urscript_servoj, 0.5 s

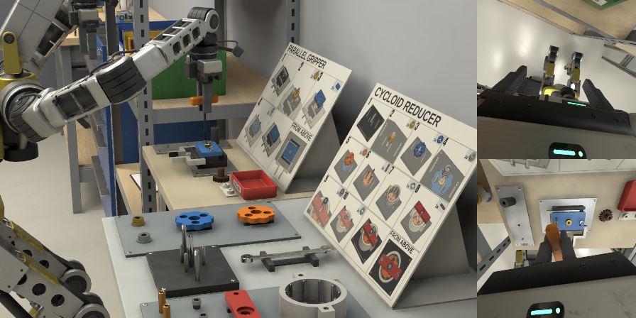R joints 128 52 -104 85 -68 108 -150, 444 -308 139, 0 0 -100, 6 -100 0, 17. L joints 127 33 -68 107 138 -115 92, 255 114 224, 0 0 -100, 0 -100 0, 110. Torso joints 239. Base. Camera -194 -2085 584, 36 89 -29, 92 -38 -1
servoj([2.2322, 0.9083, -1.8128, 1.4909, -1.1878, 1.8885, -2.6101]) # right
rq_move(215) # right
servoj([2.2249, 0.5747, -1.1848, 1.8741, 2.4013, -2.0097, 1.6112]) # left
rq_move(0) # left
set_torso([0.239])
set_base([0.000, 0.000, 0.0000])

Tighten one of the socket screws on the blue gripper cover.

servoj([2.2389, 0.9086, -1.8270, 1.4967, -1.1850, 1.8780, -2.3125]) # right
rq_move(254) # right
servoj([2.2248, 0.5738, -1.1851, 1.8722, 2.4008, -2.0105, 1.6104]) # left
set_base([0.000, 0.000, -0.0001])
